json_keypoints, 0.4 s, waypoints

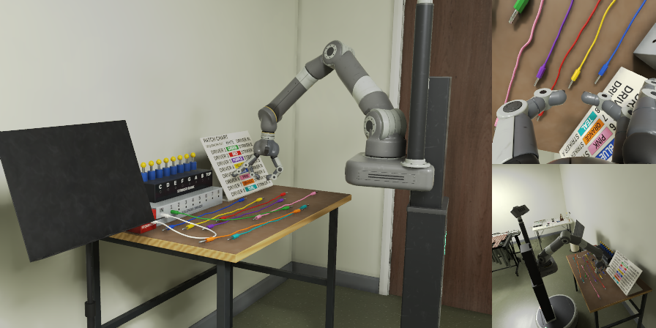R 601 -272 97, 8 5 -100, 95 30 10, 24, tips 0 -25 158, 30 122 159, 0 23 160, -30 122 159. Base. Camera -202 1986 545, 36 -92 -16, -93 -37 1
{"arm": {"points": [591.3, -278.6, 216.7, 580.3, -278.7, 95.1, 622.3, -265.7, 99.4], "thumb": [0.0, -24.8, 157.7], "index": [30.3, 122.4, 159.1], "middle": [0.0, 22.7, 160.2], "ring": [-30.3, 122.4, 159.1]}, "base": [0.0, 0.0, 0.000]}

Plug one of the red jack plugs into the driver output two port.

{"arm": {"points": [540.5, -400.0, 175.4, 526.9, -397.9, 54.2, 570.7, -404.6, 57.3], "thumb": [0.0, -24.7, 157.8], "index": [30.3, 124.9, 156.7], "middle": [0.0, 22.8, 160.3], "ring": [-30.3, 125.7, 155.8]}, "base": [0.1, 0.0, 0.000]}
